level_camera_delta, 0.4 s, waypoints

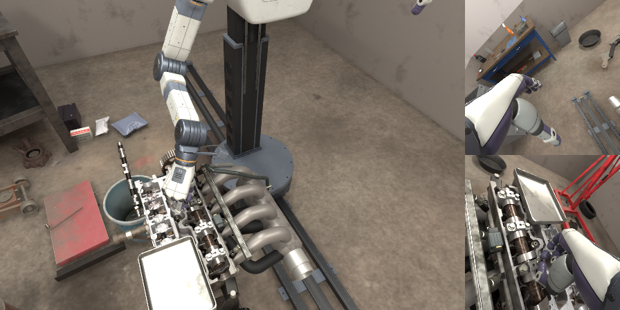R -141 736 476, 0 100 0, -37 0 -93, 0, tips 17 35 106, 19 55 108, 6 44 64, -10 41 57, -22 42 52. L 363 216 508, 0 100 0, -44 0 90, 96, tips 15 12 123, 21 -106 124, 4 -106 125, -13 -107 122, -28 -104 102. Base. Camera 1474, -1 74 68, 100 1 0

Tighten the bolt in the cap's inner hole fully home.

R501501499500475500503t500496501i500503500m500500501r500500501l500500501 L501500499 B500500500
